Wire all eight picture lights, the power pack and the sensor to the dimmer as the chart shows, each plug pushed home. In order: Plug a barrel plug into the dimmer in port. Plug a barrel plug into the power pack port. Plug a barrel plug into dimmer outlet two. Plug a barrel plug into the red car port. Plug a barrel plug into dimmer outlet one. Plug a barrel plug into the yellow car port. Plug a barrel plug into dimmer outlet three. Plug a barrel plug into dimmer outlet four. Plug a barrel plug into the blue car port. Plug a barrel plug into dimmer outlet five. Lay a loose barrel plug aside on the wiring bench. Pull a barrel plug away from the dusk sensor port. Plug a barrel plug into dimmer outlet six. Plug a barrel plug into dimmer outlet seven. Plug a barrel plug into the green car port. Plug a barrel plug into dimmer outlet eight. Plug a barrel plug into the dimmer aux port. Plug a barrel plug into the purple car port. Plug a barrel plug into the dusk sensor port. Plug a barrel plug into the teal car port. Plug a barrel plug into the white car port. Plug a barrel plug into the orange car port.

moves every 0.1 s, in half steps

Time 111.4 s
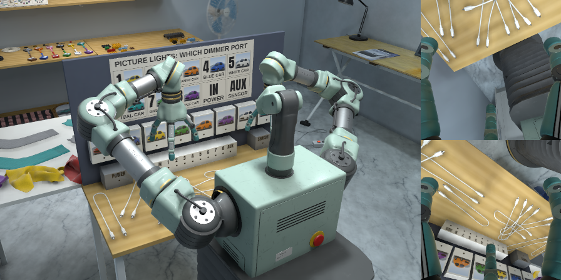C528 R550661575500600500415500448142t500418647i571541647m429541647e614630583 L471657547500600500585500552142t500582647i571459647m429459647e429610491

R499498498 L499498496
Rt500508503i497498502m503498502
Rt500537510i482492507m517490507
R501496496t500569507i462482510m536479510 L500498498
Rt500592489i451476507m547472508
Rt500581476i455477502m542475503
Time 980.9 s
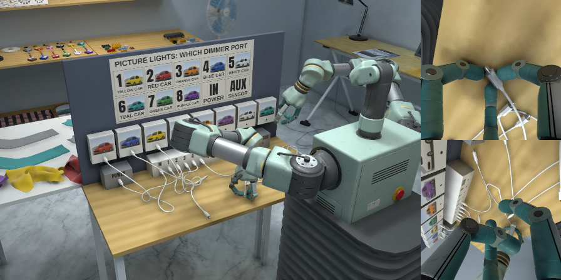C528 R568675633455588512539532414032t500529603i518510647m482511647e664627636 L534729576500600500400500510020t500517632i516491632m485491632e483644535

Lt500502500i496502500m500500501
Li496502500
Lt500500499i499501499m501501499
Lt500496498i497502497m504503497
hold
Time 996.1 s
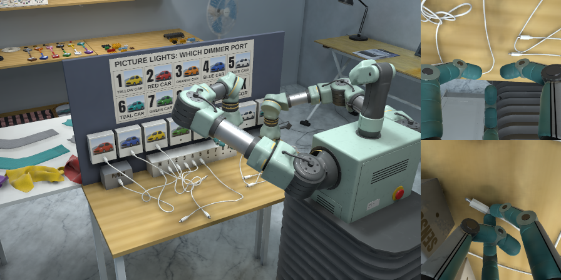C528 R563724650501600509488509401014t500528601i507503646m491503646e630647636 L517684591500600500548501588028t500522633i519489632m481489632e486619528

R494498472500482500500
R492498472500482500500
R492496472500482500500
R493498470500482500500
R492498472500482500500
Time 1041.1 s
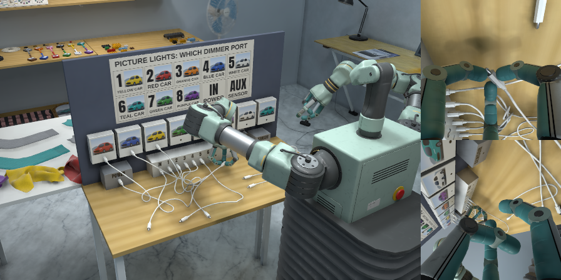C528 R591676646436576505537537415031t500528602i519511647m482510646e697640630 L513714612500600499582500443014t500516632i513494632m488493632e493637547

R450498466499496512500 L507428489499468498500t500497499i497501499
R451498464497496512500 L507440489497464495500
R449498464497496512500 L505448489497464493500
R450498466497494512500 L505460487496464491500m502502499
R448498465497494512500 L505466487496464489500
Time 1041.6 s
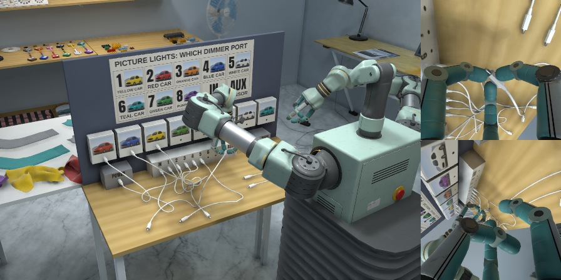C528 R579676639429570502536539415031t500528602i519511647m482510646e691642633 L514701610503600498594496467013t500515633i511493632m488493632e492630544

R450500466497496512500 L503470486496464489500
R450500466497496512500e464506514 L503472488497464487500t500497498
R452500466497496512500 L501474486497464485500i498502498m502503498
R453498464496496509500 L503476488500464484500
R453500464496496509500 L501480488500464484500
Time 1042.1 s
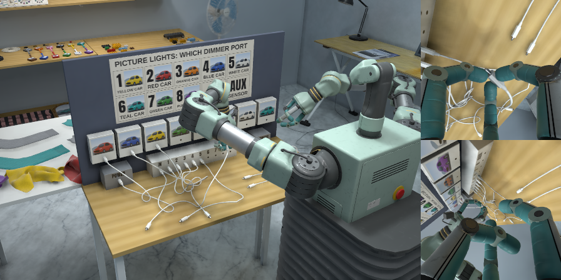C528 R568676632423564497536540416031t500528602i519511647m482510646e683644636 L515695608515599499599485495012t500515632i511493631m488493632e489629540

R450498466495496511500 L500482490500464484500
R450498466495496511500 L500482490502466484500
R452498466495496511500 L500482492502466484500
R453500464496496509500 L499484494504466482500
R450500466496496509500 L499486496504466482500
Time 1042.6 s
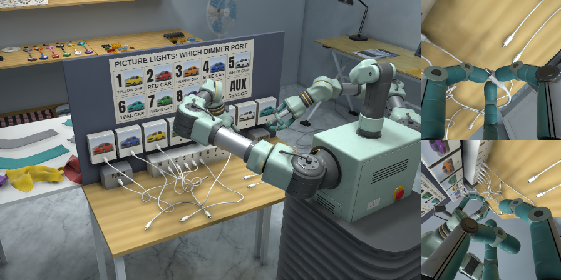C528 R558676625419558493536539415031t500528602i519511647m482510646e674647638 L515692607525597504595474519012t500515632i511493631m488493632e485632534

R450498466495496511500 L499486496506466483500
R450498466495496511500e453516508 L499486496506466483500
R452500466495496511500 L501488496508466483500
R452500466496496509500 L500488498510466482500
R450500466494496509500 L500488498510468482500
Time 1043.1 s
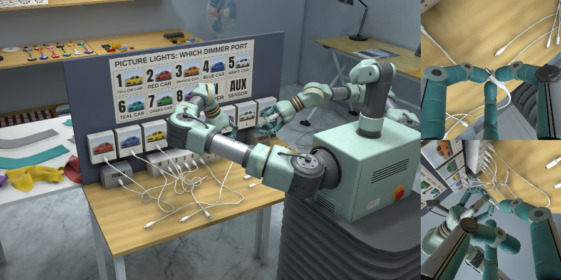C528 R545676617415551488535539415031t500528602i519511647m482510646e664651640 L515689607536591519580459543012t500515632i511493631m488493632e480636526

R452500468494498509500 L500488498510468482500t500497499i499503499
R457498472496498509500 L502490499512468482500
R469498476496498507500 L502492499514468483500
R481496485 L504492499516468483500
L504494499516468483500m502503498
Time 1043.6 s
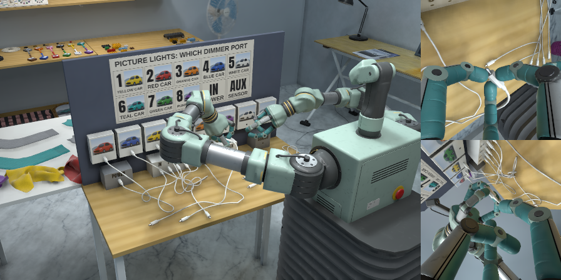C528 R536676611412546484535537414031t500528602i519511647m482510646e655656640 L515687608541583538561444556012t500515633i511494631m489493632e476642516

L504494499516470483500
L504496501518470484500i498503499
L504496501517474488500m503504498
L504496501515480489500
L504496501510488494500
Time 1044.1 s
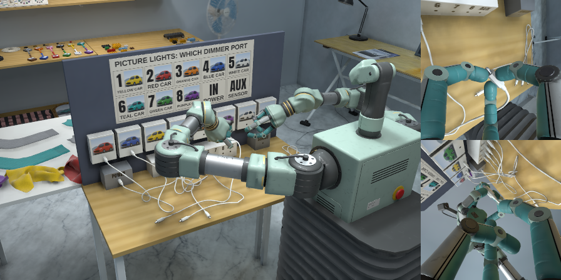C528 R536676611412546484535537414031t500528602i519511647m482510646e655656640 L516687609539572557541431560012t500515633i511494632m489493632e474648507

Li498503498
hold
L502498499
hold
hold
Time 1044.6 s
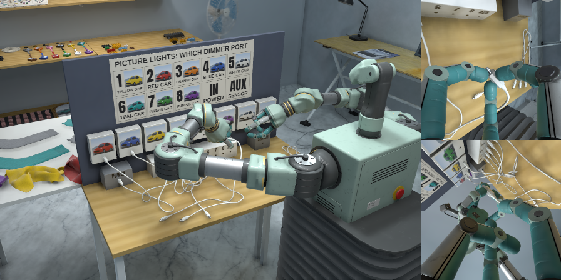C528 R536676611412546484535537414031t500528602i519511647m482510646e655656640 L516687609539571559539429559011t500515633i511494632m489493632e473649506

R503498497
L504498499
hold
hold
L504498499
hold
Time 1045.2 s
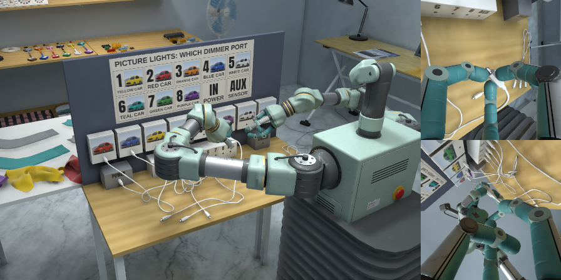C528 R536676611412546484535537414031t500528602i519511647m482510646e655656640 L516687609539571559539429559011t500515633i511494632m490493632e473649506

hold
hold
R493502496
R483508494e480504499
R471516493 Lm501504498
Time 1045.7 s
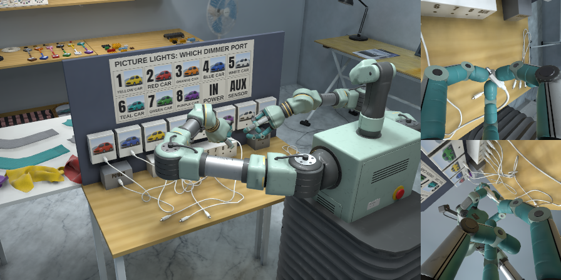C528 R534677610412545484535537414031t500528602i519511647m482510646e653657640 L516687609539571559539429559011t500515633i511494632m490493632e473649506

R465518492
R461522493
R461520493
R460518497
R462516497
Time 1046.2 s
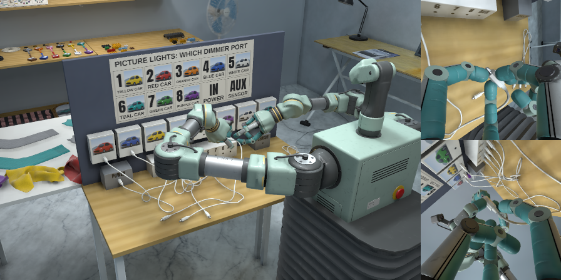C528 R524682609412546484535537414031t500528602i519511647m482510646e644660639 L516687609539571559539429559011t500515633i511494632m490494632e473649506

R466514498
R472510498e470504495
R484504498
R494500499
hold
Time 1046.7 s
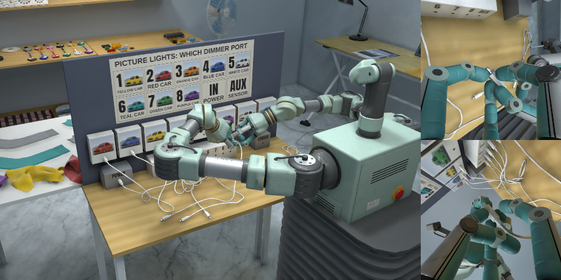C528 R519684609412546484535537414031t500528602i519511647m482510646e639661638 L516687609539571559539429559011t500515633i511494632m490494632e473649506

hold
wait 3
R504498499
hold
R506498501
hold
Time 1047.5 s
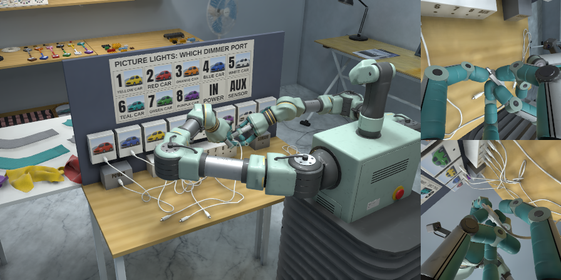C528 R520685609412546484535537414031t500528602i519511647m482510646e639661638 L516687609539571559539429559011t500515633i511494632m490494632e473649506

hold
R502496499
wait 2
R505494497
R507494497
R507494497
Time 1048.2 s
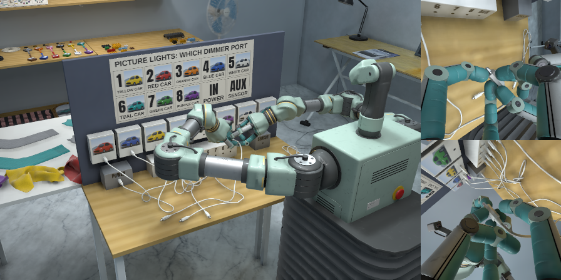C528 R520684609412546484535537414031t500528602i519511647m482510646e639661638 L516687609539571559539429559011t500515633i511494632m490494632e473649506

hold
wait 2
Ri495497501m505497501
hold
hold
Ri495497500m505498500
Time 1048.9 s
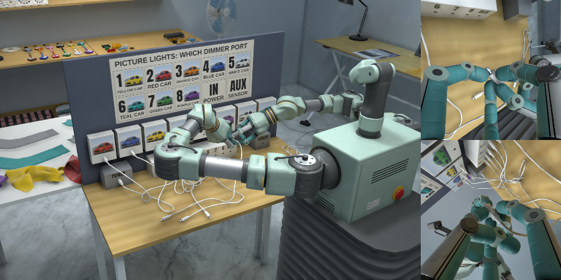C528 R520684609412546484535537414026t500528602i515508648m485508648e639661638 L516687609539571559539429559011t500516633i511494632m490494632e473649506

Ri494497499m505498500
Ri494497499m505498500
Ri494497498m505498500
Ri493497498m506498499 Lm500503499
Ri493497498m507498499
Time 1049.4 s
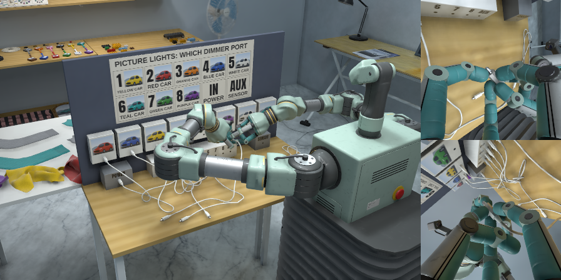C528 R520684609412545484535537414022t500528602i511506648m486507650e639661638 L516687609539571559539429559011t500516633i511494632m490494632e473649506

hold
Ri491496496
Ri489496495
Rt500500499i489496494
Lt500497498i498502498
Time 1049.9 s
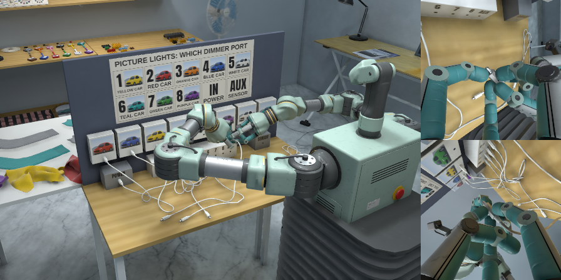C528 R520684609412546484535537414021t500528602i509505648m486507651e640661638 L516687609539571559539429559011t500515633i511494632m490494632e473649506

Lt500499500i499501500m500501500
Lt500501500i501500500m499500500
Lt500503500i502499500m498499500
Lt500504500i503498500m496498500
Lt500505500i504498500m495498500
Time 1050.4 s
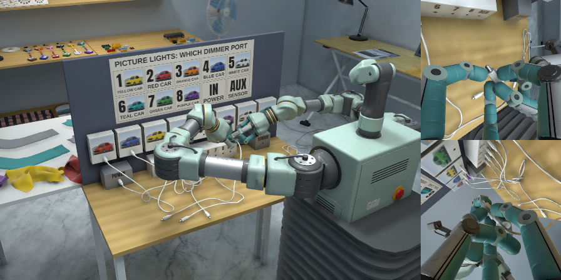C528 R520684609412546484535537414020t500528601i508503647m485507651e639661638 L516687609539571559539429559015t500518633i513493632m488492632e473649506

Lt500506500i506496500m492496500
Lt500504500m494497500
Lt500501500
hold
hold
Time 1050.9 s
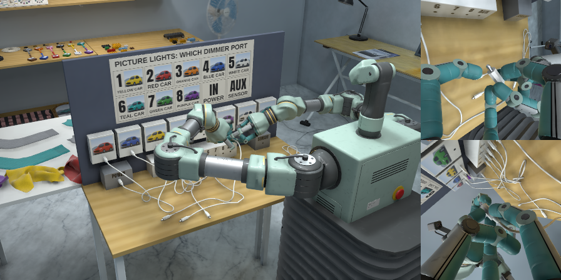C528 R520684609412546484535537414019t500528601i507501646m485508651e639661638 L516687609539571559539429559028t500523633i519489632m481489632e473649506

hold
hold
L495496505
L488496509
L479496512
L473496510
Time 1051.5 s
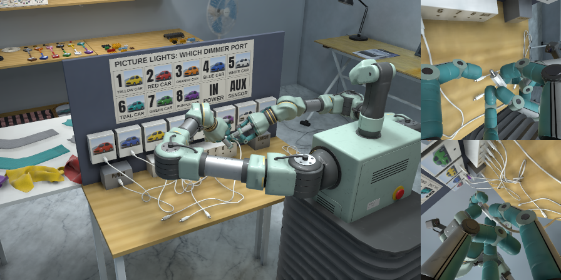C528 R520684609412546484535537414019t500528601i507501646m485508651e639661638 L514687610539571559539429559028t500522633i519489632m481489632e474649507

L470488505
L471480501
L473474494
L476472486
L479470483
